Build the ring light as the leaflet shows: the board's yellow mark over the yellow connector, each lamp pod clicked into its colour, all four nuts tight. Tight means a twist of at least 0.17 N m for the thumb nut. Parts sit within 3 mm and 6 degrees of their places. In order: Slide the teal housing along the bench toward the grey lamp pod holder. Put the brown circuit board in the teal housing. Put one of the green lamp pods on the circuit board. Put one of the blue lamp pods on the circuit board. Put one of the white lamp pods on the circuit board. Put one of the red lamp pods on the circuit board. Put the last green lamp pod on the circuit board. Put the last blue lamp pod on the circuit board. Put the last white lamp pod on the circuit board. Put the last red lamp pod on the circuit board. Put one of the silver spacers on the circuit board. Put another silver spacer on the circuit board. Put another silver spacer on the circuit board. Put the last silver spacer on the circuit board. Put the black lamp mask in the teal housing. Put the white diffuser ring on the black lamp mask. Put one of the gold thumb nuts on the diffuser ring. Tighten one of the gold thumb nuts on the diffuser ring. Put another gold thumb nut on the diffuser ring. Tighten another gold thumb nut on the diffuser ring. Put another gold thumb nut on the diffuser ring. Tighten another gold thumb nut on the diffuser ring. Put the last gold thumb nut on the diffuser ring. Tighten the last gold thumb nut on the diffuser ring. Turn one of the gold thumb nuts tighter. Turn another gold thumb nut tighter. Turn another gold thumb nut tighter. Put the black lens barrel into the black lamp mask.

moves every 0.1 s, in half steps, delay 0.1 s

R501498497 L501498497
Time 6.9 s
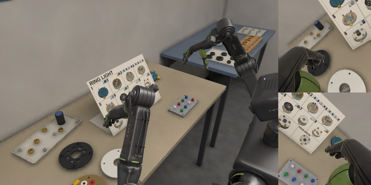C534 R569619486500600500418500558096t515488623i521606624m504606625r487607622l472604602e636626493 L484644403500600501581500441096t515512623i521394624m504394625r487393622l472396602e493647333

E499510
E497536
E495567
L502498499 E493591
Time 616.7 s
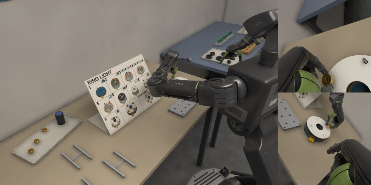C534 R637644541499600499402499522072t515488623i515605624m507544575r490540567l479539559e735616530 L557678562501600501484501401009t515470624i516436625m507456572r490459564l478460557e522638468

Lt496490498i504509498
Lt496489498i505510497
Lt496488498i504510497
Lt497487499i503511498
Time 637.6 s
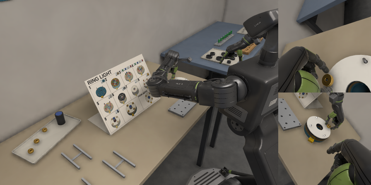C534 R637644541499600499402499522072t515488623i515605624m507544575r490540567l479539559e735616530 L557678562501600501484501401016t512474625i517431626m507456572r490459564l478460557e522638468

Lt502489498i501511498
Lt499490498i502510498
hold
Lt498491498i503509498
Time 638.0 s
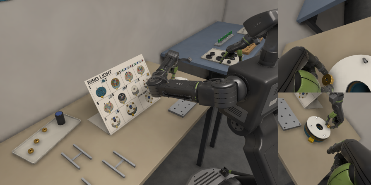C534 R637644541499600499402499522072t515488623i515605624m507544575r490540567l479539559e735616530 L557678562501600501484501401009t514471624i516436625m507456572r490459564l478460557e522638468

Lt497490498i504509498
Lt496489498i505510498
Lt496488498i505510497
Lt497487498i504511497
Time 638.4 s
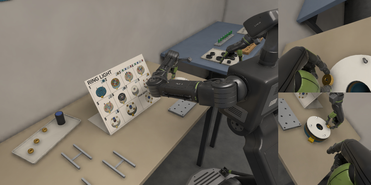C534 R637644541499600499402499522072t515488623i515605624m507544575r490540567l479539559e735616530 L557678562501600501484501401008t509470624i521437626m507456572r490459564l478460557e522638468

Lt498487499i502511498
Li500510498
Lt497497500i502501500
Lt496500500i504498500
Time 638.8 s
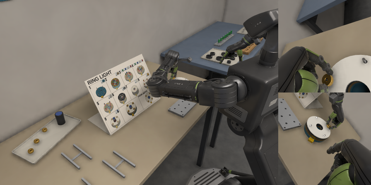C534 R637644541499600499402499522072t515488623i515605624m507544575r490540567l479539559e735616530 L557678562501600501484501401002t502466625i527442625m507456572r490459564l478460557e522638468

Lt496501500i504497500
Lt500503499i501495500
Lt507507500i494493500
Lt513508500i488492500
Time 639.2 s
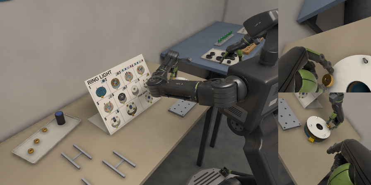C534 R637644541499600499402499522072t515488623i515605624m507544575r490540567l479539559e735616530 L557678562501600501484501401006t500468625i530438625m507456572r490459564l478460557e522638468

Lt513507500i486495500
Lt509501499i491500499
Lt504494499i496506499
Lt502489498i500511498
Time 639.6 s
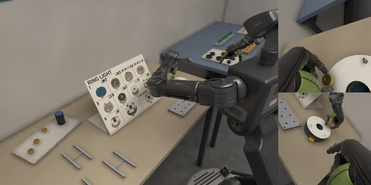C534 R637644541499600499402499522072t515488623i515605624m507544575r490540567l479539559e735616530 L557678562501600501484501401015t514474624i516433625m507456572r490459564l478460557e522638468

Lt499489498i501511498
L499498497
Lt498491498i503509498
Lt497491498i504509498
Lt496490498i505510498
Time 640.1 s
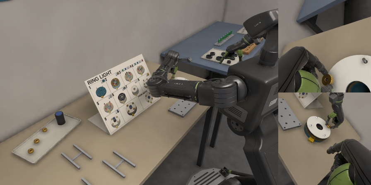C534 R637644541499600499402499522072t515488623i515605624m507544575r490540567l479539559e735616530 L557678562501600501484501401009t514470624i516436625m507456572r490459564l478460557e522638468

Lt496489498i505510498
Lt496488499i504511498
Lt498487499i503511498
Lt499487498
